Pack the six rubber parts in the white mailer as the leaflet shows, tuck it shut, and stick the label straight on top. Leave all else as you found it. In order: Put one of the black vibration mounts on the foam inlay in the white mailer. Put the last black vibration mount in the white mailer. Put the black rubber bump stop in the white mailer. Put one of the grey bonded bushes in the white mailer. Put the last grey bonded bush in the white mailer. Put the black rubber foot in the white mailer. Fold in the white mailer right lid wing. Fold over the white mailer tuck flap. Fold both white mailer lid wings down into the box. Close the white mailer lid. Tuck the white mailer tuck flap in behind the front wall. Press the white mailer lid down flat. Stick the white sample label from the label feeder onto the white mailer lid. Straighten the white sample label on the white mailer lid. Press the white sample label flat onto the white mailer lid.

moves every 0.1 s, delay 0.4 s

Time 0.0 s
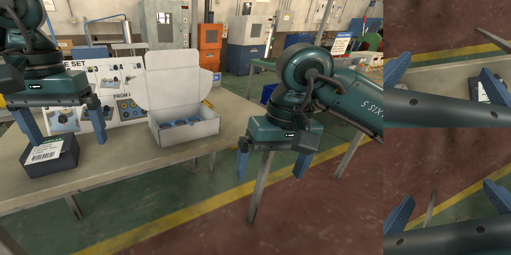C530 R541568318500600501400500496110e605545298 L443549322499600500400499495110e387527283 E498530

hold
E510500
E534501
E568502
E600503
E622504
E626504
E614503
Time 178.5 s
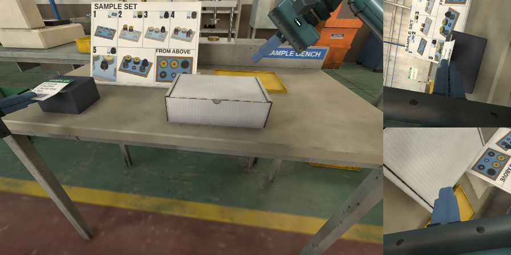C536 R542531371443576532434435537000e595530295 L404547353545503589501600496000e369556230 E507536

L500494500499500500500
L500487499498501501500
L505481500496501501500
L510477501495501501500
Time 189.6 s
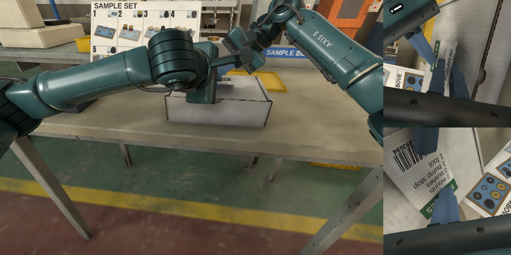C536 R517545377438574525430433525000e580535302 L518541358541547578495587450008e422537316 E507536

L485488483500500500540e486488494
L479488486500500500540
L476490489500500500540
L473492493500500500532
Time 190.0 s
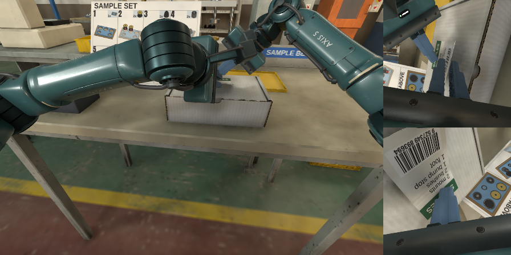C536 R517545377438574525430433525000e580535302 L516537352542547578495587451010e421534316 E507536

L472492496
L471492497
L471493497
L472495497
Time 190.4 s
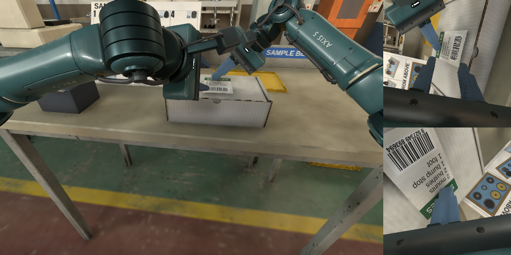C536 R517545377438574525430433525000e581535302 L504532347542546578495587451050e412532312 E507536

L472494497
L472494497
L473494497
L477495498
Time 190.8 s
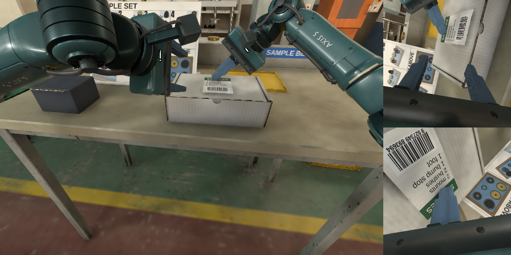C536 R517545377438574525430433525000e581535302 L493529345542546578495587451060e400532305 E507536

L482497499
L489499500
L495500500
hold
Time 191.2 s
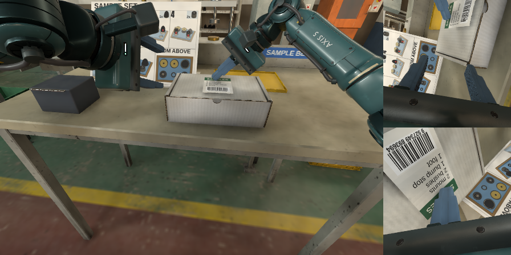C536 R517545377438574525430433525000e581535302 L482527344542546578495587451060e391534298 E507536

hold
hold
R500504500
R500504498
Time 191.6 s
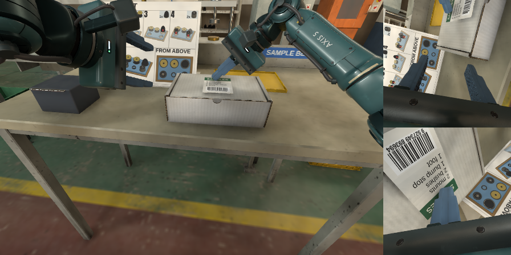C536 R517545377438575525430433525000e581535302 L479527344542547578495587451060e388534295 E507536

R500504496
R499504493
R499504491
R498504490
R498503491
R499503491
R499504492
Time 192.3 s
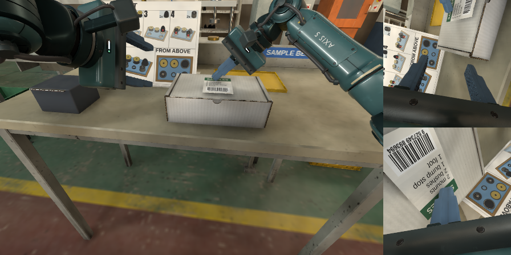C536 R517545375438574525430433525000e583536302 L479527344542547578495587451060e388534295 E507536

R499504494
R499504495
hold
R499504498
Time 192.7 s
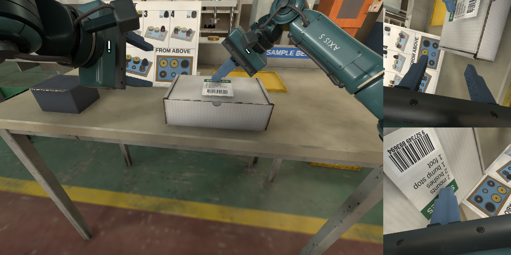C536 R517545372438575525430433525000e585537301 L479526344542547578495587451060e388534295 E507536

hold
hold
R500500500
R500499499
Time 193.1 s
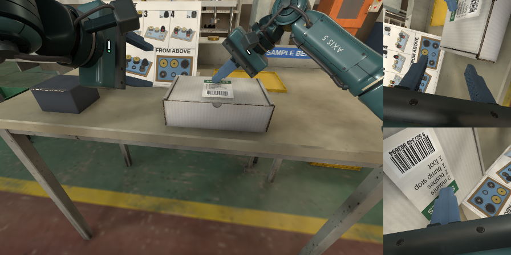C536 R517545370438575525430433526000e586537301 L479527344542547578495587451060e388534295 E507536

R499499494
R499499490
R499501488
R499503488
R499502492
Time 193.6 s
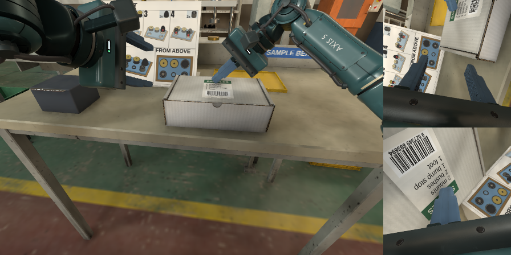C536 R517544370438575524429434526000e586537300 L479527344542547578495587451060e388534295 E507536

hold
R499502499
hold
hold
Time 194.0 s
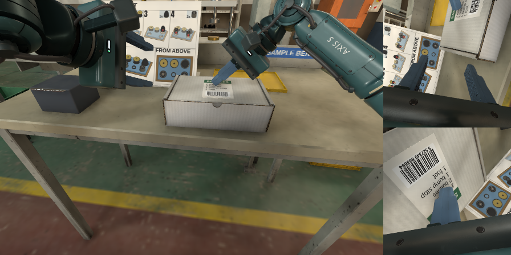C536 R516545365438575525430434526000e590538299 L479526344542547578495587451060e388534295 E507536

hold
R499503499
R499504499
hold
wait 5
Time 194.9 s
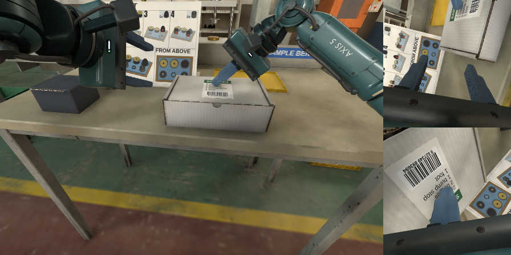C536 R516545365438574525430433525000e590539299 L479527344542547578495587451060e388534295 E507536

R499505499
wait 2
R500499500
R500498499
R499497494
R498497489
R498498488
R498501489
R499503493
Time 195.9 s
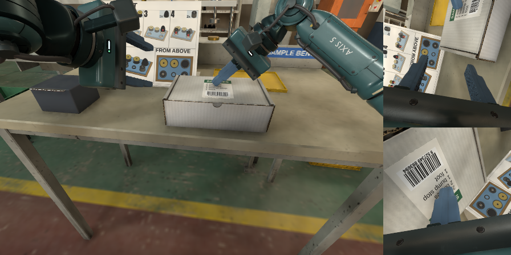C536 R516544364439575524429434526000e590538299 L479527344542547578495587451060e388534295 E507536

R500504497
hold
hold
hold
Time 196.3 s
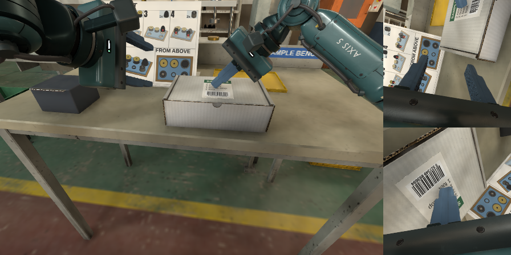C536 R515544360438575524429434526000e592539298 L479526344542547578495587451060e388534295 E507536

R500501501
R500502501
R500504501
hold
R500504500
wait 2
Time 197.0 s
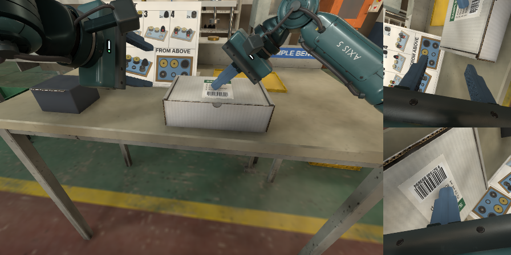C536 R515545360438575524430434526000e593540298 L479526344542547578495587451060e388534295 E507536

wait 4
R500505500
hold
hold
R500499501
R500498500
R500497496
R499497490
R499498488
